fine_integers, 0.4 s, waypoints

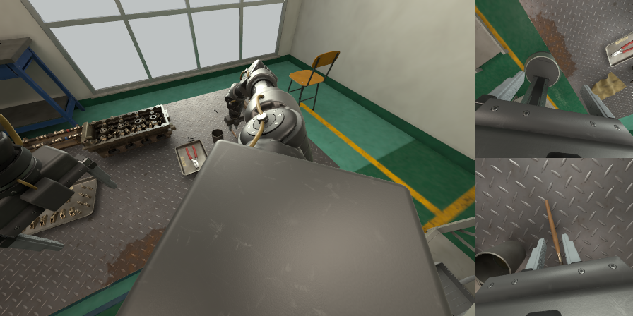R 350 -801 49, 14 -15 -98, -71 -70 0, 32. L 379 -76 453, 0 0 -100, 0 -100 0, 110. Camera 73 -71 751, 20 -58 -79, -95 -32 0
34985,-80098,4866,28100,-11715,2929,3226,37881,-7591,45315,-31411,0,-8,11000

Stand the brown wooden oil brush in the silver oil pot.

35473,-80828,1406,28084,-11865,3024,3226,37960,-7621,45288,-31412,3,-3,11000
